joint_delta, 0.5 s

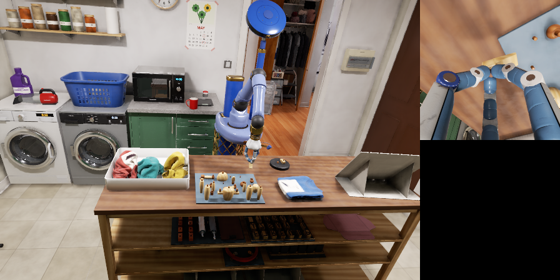R joints -9 35 -16 102 13 44 49, 528 -29 88, 0 0 -100, 46 -89 0, 3, tips 0 -9 146, 9 5 146, -8 5 146. Torso joints 593. Base. Camera 1792 -532 860, -88 17 -44, 15 99 7

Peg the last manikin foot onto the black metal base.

R500502500497500502501497t500506497i492496496m507496496 B532492500
